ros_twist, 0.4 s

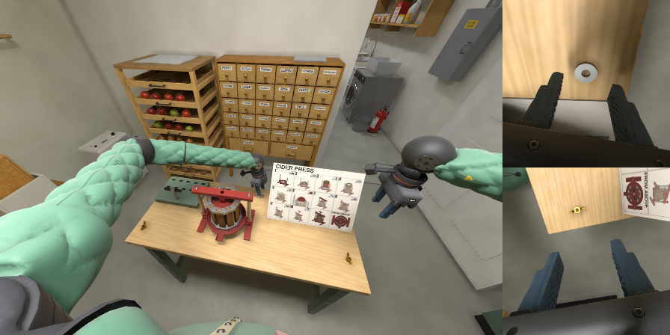R 523 -338 352, 0 0 -100, 100 0 0, 50. L 779 66 49, -4 -17 -98, 97 -24 0, 47. Camera 147 11 802, 73 13 -67, 17 -99 0

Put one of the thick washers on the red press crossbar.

right_twist: {linear: {x: 0.000, y: -0.001, z: -0.001}, angular: {x: 0.00, y: 0.00, z: 0.00}}
right_gripper: {position: 0.050}
left_twist: {linear: {x: -0.001, y: -0.004, z: -0.029}, angular: {x: 0.00, y: 0.00, z: 0.00}}
left_gripper: {position: 0.047}
